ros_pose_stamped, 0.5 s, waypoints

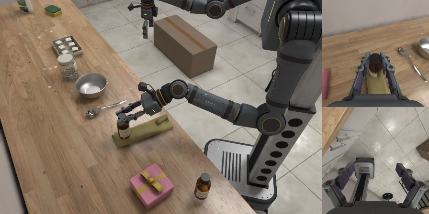R 641 -216 1015, 0 0 -100, 0 -100 0, 106. L 587 384 1034, 82 39 -42, 43 -90 0, 27. Camera 323 967 1768, 14 -66 -73, -98 -22 1
right_pose: {position: {x: 0.6414, y: -0.2160, z: 1.0146}, orientation: {x: 1.000, y: 0.000, z: -0.001, w: 0.000}}
right_gripper: {position: 0.1059}
left_pose: {position: {x: 0.5868, y: 0.3841, z: 1.0344}, orientation: {x: -0.822, y: -0.187, z: -0.524, w: 0.121}}
left_gripper: {position: 0.0275}

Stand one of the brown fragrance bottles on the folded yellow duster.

right_pose: {position: {x: 0.6408, y: -0.2161, z: 1.0150}, orientation: {x: 1.000, y: 0.000, z: -0.001, w: 0.000}}
right_gripper: {position: 0.1060}
left_pose: {position: {x: 0.5856, y: 0.3844, z: 1.0235}, orientation: {x: -0.822, y: -0.187, z: -0.524, w: 0.120}}
left_gripper: {position: 0.0556}
